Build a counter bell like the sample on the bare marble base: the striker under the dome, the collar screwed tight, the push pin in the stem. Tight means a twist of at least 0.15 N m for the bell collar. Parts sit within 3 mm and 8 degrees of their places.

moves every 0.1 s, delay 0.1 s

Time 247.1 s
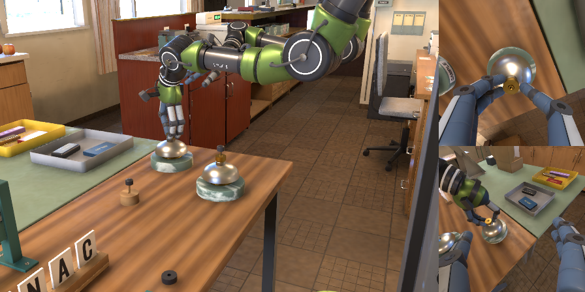C520 R483560567427554459455507589126t500425646i512574647m488574647e592534565 L467589529500600499458501591020t500520645i512482646m488483646e548526469

L501499500501572500500t500484493i500511496m500511496
L501498499501575500500t500484494i500511496
L501498499501576499500
L501498499501574499500t500488496i500509497m500508497
L501498499501555498500t500495499i500503499m500503499
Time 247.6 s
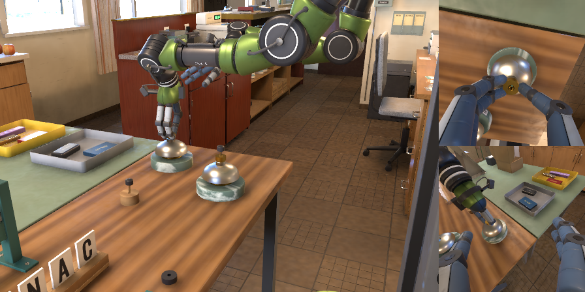C520 R483560567427554459455507589126t500425646i512574647m488574647e592534565 L467590529498600499551502586017t500518644i512484645m488485645e533515476

L501498499501530498500t500501500i500499500m500499500
L501498499501494499500t500502500i500498500m500498500
L501498499500462500500t500503499i500497500m500497500
L501499499500441500500i500497500m500497500
L501498499501430500500t500499500i500499500m500499500
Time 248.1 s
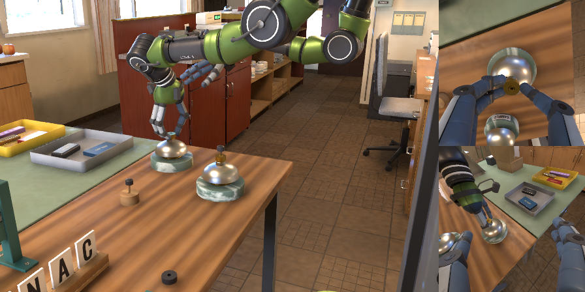C520 R483560567427554459455507589126t500425646i512574647m488574647e592534565 L467590529499600499561501579023t500522644i512481646m488482645e533516475

L501499500501427500500i500499500m500498500
L501499500502426500500t500501502i500501501m500501501
L501499500502427501500t500503501i500503501m500502501
L500498500502430501500m500503501
L501498501502460501500t500496499i500502499m500501499
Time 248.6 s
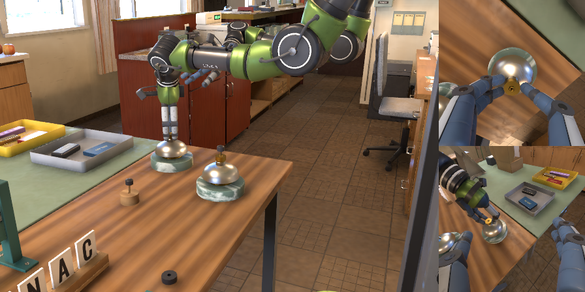C520 R483560567427554459455507589126t500425646i512574647m488574647e592534565 L467590529501600499467502594025t500524645i512481646m488482646e548526469

L501498501501499501500t500487496i500506497m500507497
L501499501500531501500t500480493i500512495m500512495
L501500500500548501500t500481492i500514495m500514495
L501499500501555500500t500483493i500512496
L502499499501557500500
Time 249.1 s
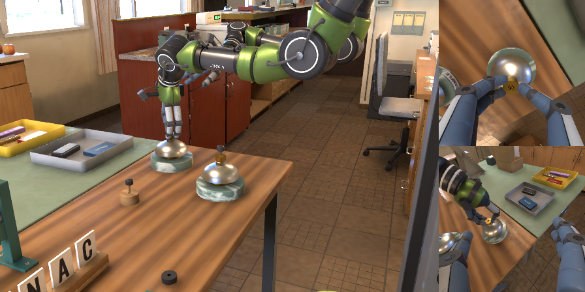C520 R483560567427554459455507589126t500425646i512574647m488574647e592534565 L467590529500600499476501597015t500517643i512485645m488484645e545525470

L502499499501558500500t500485494
L502499499501557500500t500487496i500509497m500510497
L502499499501543499500t500495498i500504499m500504499
Lt500501500i500499500m500499500
L501499499500497499500t500502500i500498500m500498500
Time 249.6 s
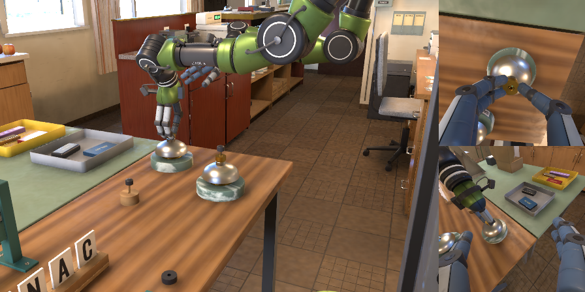C520 R483560567427554459455507589126t500425646i512574647m488574647e592534565 L467589529499600500546501589016t500518644i512485645m488484646e535517474

L501499499500473500500t500503500i500497500m500497500
L501499499500455500500i500497500m500497500
L501499499501447500500
L500499500501444500500t500501500
L500499500501444501500
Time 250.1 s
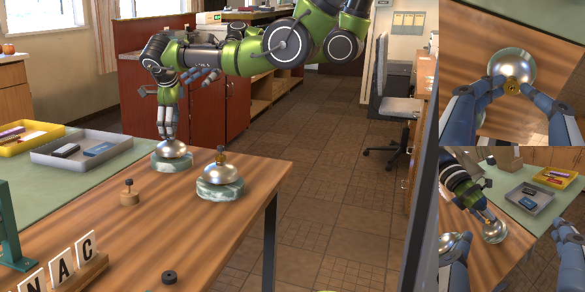C520 R483560567427554459455507589126t500425646i512574647m488574647e592534565 L467589529500600499505501600024t500522644i512481645m488480646e543524471

L500499500501443501500i500499500m500498500
L500499500501444501500t500501501i500497501m500497501
L500498501501457501500t500502501i500496501m500497501
Lt500502501m500497501
L501498500501489501500
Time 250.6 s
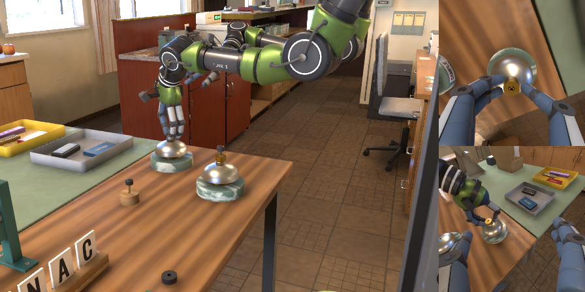C520 R483560567427554459455507589126t500425646i512574647m488574647e592534565 L467589529500600500439501579028t500523645i512478646m488478646e551527469

L501499499t500502500i500498500
hold
Lt500501500
Lt500498500i500502500m500503500
Lt500490500i500510500m500505500
Lm500505500
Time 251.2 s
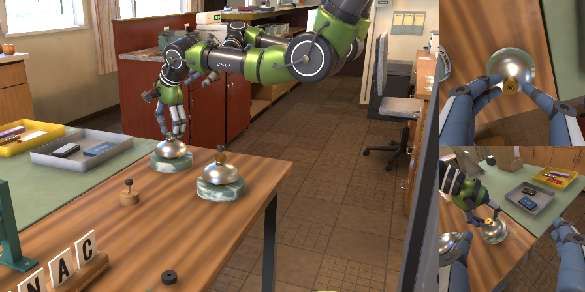C520 R483560567427554459455507589126t500425646i512574647m488574647e592534565 L467589529500600500434500575030t500524645i512477646m488478647e552528469

Lt500496500i500504500m500505500
Lt500501500m500505500
Lt500497499i500503499m500502499
Lt500488496i500509497m500507497
Lt500483494i500513496m500511496
Li500511496
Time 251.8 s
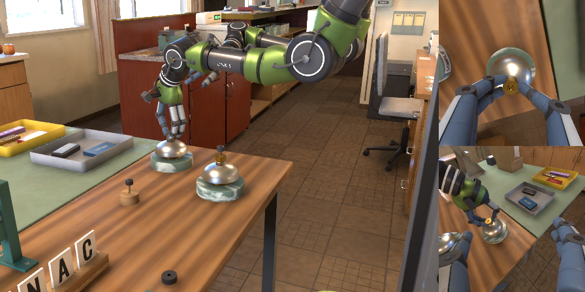C520 R483560567427554459455507589126t500425646i512574647m488574647e592534565 L467589529500600500434500575017t500517645i512484646m488482646e552528469

L501500500500506500500t500485494i500511496m500511496
L502501500500514500500t500486494
L502501500500521500500
L502502500500524500500
L502502499500525500500t500484493i500513495m500513495
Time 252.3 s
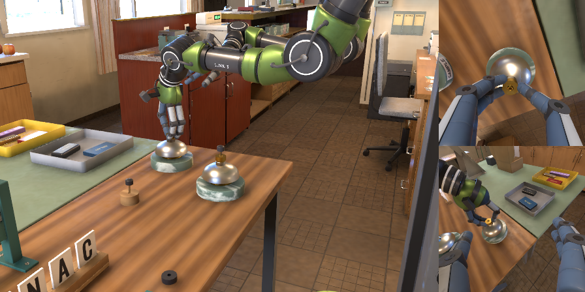C520 R483560567427554459455507589126t500425646i512574647m488574647e592534565 L467590529500600500449500586016t500517645i512484646m488482646e550527469

L502501499500525500500t500482492i500514495m500514495
L502501499500525499500t500481492i500515495m500515495
L502501499500526499500i500515494
L502501499500526499500
L503501499500526500500
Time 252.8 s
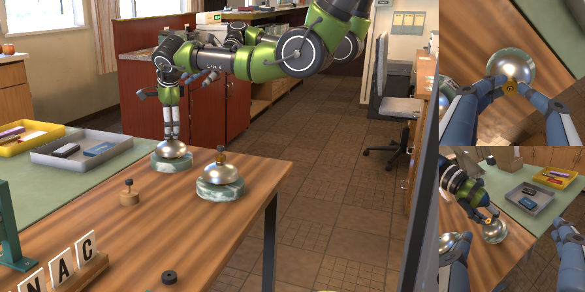C520 R483560567427554459455507589126t500425646i512574647m488574647e592534565 L467590530500600500481500598016t500516645i512484646m488482646e545525470

L503501499500526500500
L503501498500525500500
L502501498500520499500
L502501498
L502501498
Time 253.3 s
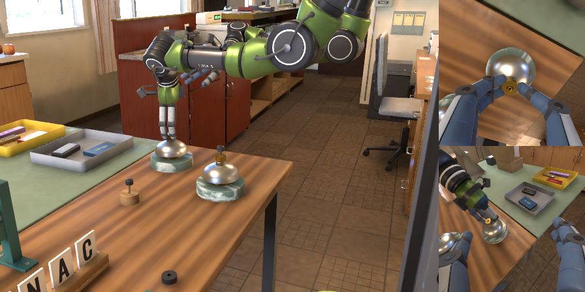C520 R483560567427554459455507589126t500425646i512574647m488574647e592534565 L467590530500600500510500599016t500517645i512483646m488483646e541522471

hold
L502501498500501500500
hold
hold
L502501498500506500500
L502501498500512500500
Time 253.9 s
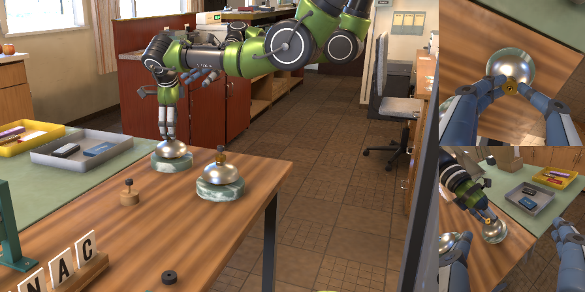C520 R483560567427554459455507589126t500425646i512574647m488574647e592534565 L467590530500600500513500599016t500517645i512483646m488483646e541522472

L502501498500518500500
L502501498500521500500
L501501498500517500500t500482492i500516494m500512495
Lm500510496
hold
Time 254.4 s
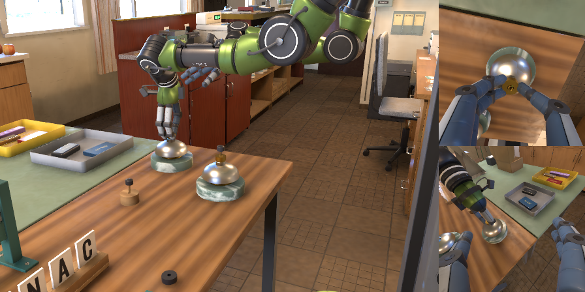C520 R483560567427554459455507589126t500425646i512574647m488574647e592534565 L468590529500600500534500594015t500516645i512483646m488485645e537519473

hold
hold
L500500499500507500500
L500500499500514500500
L500500498500520500500
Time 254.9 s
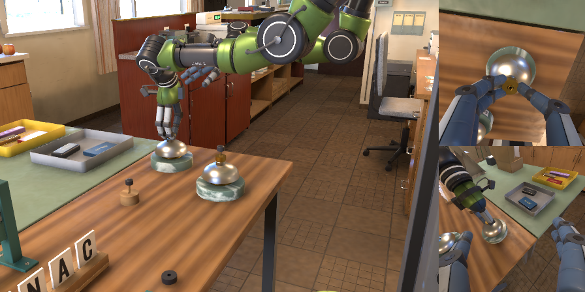C520 R483560567427554459455507589126t500425646i512574647m488574647e592534565 L468590529500600500540500592015t500516644i512483646m488486645e536518473

L500500498500521500500
L500500499500516500500
L500500499
hold
hold
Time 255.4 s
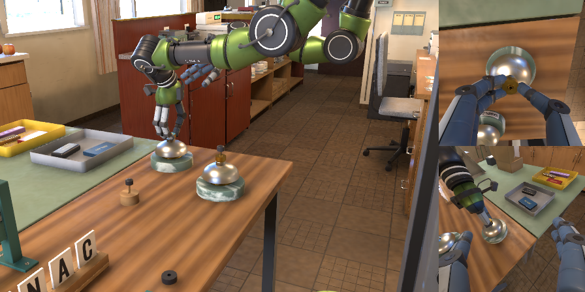C520 R483560567427554459455507589126t500425646i512574647m488574647e592534565 L468590529500600500556500583014t500516644i512483646m488486645e533516475

hold
L500500499500508500500i500518493m500508497
L500500499500514500500
L500500499500520500500
L500500499500521500500
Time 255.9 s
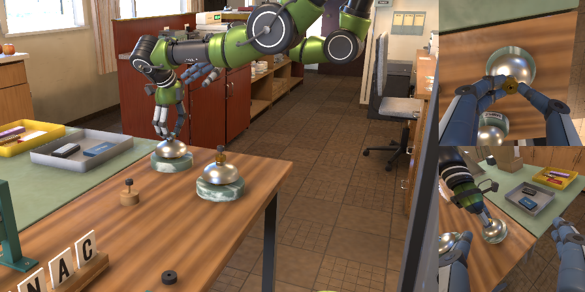C520 R483560567427554459455507589126t500425646i512574647m488574647e592534565 L468590529500600500565500576014t500516644i512483646m488486645e531514476

L500500499500516500500
hold
hold
hold
L500500499500502501500
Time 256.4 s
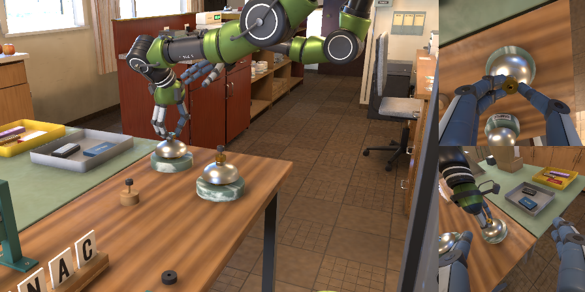C520 R483560567427554459455507589126t500425646i512574647m488574647e592534565 L468590529501600500574499567014t500516644i512483646m488486645e528511478

hold
hold
hold
L501499499500500500500
hold
hold
